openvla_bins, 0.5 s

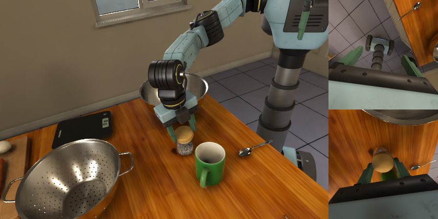R 58 69 620, 26 74 63, 86 -47 20, 58. L 436 -200 545, 11 81 58, -92 -14 36, 110. Camera 511, -11 -81 -58

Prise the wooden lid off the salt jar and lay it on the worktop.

133 113 121 121 125 148 112 128 128 128 128 128 128 255
